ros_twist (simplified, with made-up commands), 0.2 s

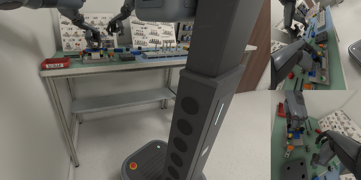R 511 -29 987, 1 1 -100, 89 46 1, 21, tips 17 21 108, 26 72 109, 6 44 75, -13 40 67. L 497 128 944, -1 0 -100, -9 100 0, 8, tips 14 -30 123, 25 -64 125, 6 -44 69, -13 -40 61. Base. Camera -278 454 1104, 68 -55 -48, -63 -78 1

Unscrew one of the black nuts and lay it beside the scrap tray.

right_twist: {linear: {x: 0.000, y: 0.000, z: 0.000}, angular: {x: 0.00, y: 0.00, z: 0.00}}
right_gripper: {position: 0.020}
right_thumb: {thumb_x: 0.000, thumb_y: 0.000, thumb_z: 0.000}
right_index: {index_x: 0.000, index_y: 0.000, index_z: 0.000}
right_middle: {middle_x: 0.000, middle_y: 0.000, middle_z: 0.000}
right_ring: {ring_x: 0.000, ring_y: 0.000, ring_z: 0.000}
left_twist: {linear: {x: -0.002, y: 0.004, z: -0.003}, angular: {x: 0.03, y: 0.01, z: 1.85}}
left_gripper: {position: 0.000}
left_thumb: {thumb_x: 0.000, thumb_y: 0.000, thumb_z: 0.000}
left_index: {index_x: 0.000, index_y: 0.005, index_z: -0.002}
left_middle: {middle_x: 0.000, middle_y: 0.000, middle_z: -0.007}
left_ring: {ring_x: 0.000, ring_y: -0.003, ring_z: -0.011}
cmd_vel: {linear: {x: 0.000, y: 0.000}, angular: {z: 0.00}}
